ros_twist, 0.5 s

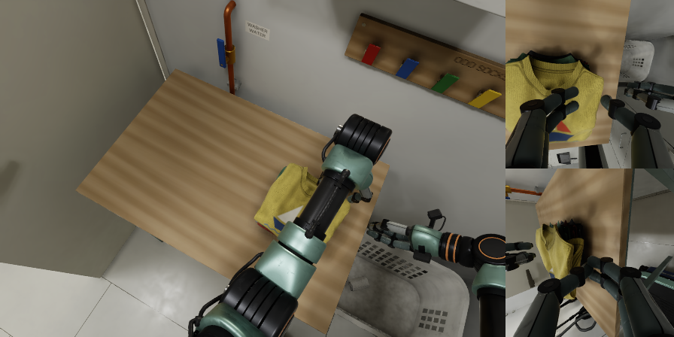R 582 -10 871, 0 78 -62, 0 -62 -78, 0, tips 0 -3 145, 12 5 146, -12 5 146. L 595 104 940, 1 -14 -99, 0 -99 14, 31, tips 0 24 146, 12 -24 146, -12 -23 146. Base. Camera 286 187 1608, 36 18 -91, 48 -88 2

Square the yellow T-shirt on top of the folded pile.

right_twist: {linear: {x: 0.000, y: 0.000, z: 0.000}, angular: {x: 0.00, y: 0.00, z: 0.00}}
right_gripper: {position: 0.000}
right_thumb: {thumb_x: 0.000, thumb_y: 0.000, thumb_z: 0.000}
right_index: {index_x: 0.000, index_y: 0.000, index_z: 0.000}
right_middle: {middle_x: 0.000, middle_y: 0.000, middle_z: 0.000}
left_twist: {linear: {x: 0.001, y: 0.003, z: -0.073}, angular: {x: 0.20, y: -0.01, z: 0.00}}
left_gripper: {position: 0.032}
left_thumb: {thumb_x: 0.000, thumb_y: 0.000, thumb_z: 0.000}
left_index: {index_x: 0.000, index_y: 0.000, index_z: 0.000}
left_middle: {middle_x: 0.000, middle_y: 0.000, middle_z: 0.000}
cmd_vel: {linear: {x: 0.000, y: 0.000}, angular: {z: 0.000}}
